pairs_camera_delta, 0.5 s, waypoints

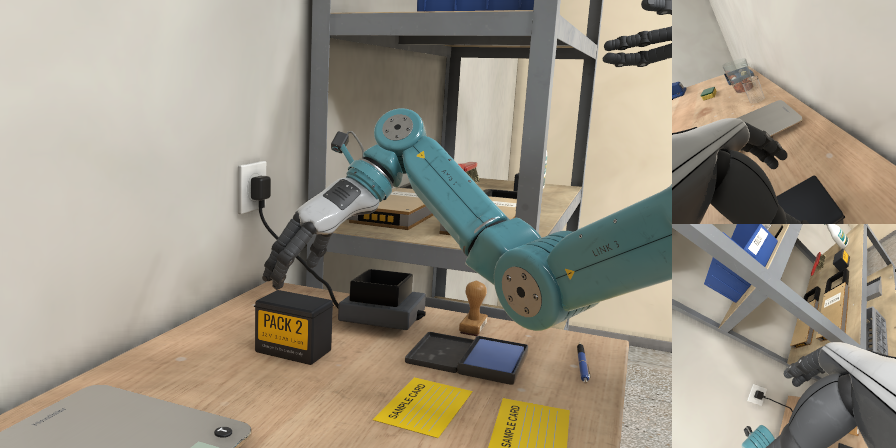R 369 -244 846, -100 0 2, 2 21 98, 96, tips 15 -12 123, 21 106 124, 4 106 125. L -55 57 906, -42 81 40, 50 -16 85, 80, tips 15 0 125, 21 -95 126, 4 -94 126. Camera 1248, 3 -98 -21

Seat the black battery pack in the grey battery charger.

L: position x=+0 y=+53 z=+11 rotation rx=+0.1 ry=-3.8 rz=-0.8 grip=+9 thumb thumb_x=+0 thumb_y=+3 thumb_z=+0 index index_x=+0 index_y=-2 index_z=+0 middle middle_x=+0 middle_y=-3 middle_z=+0
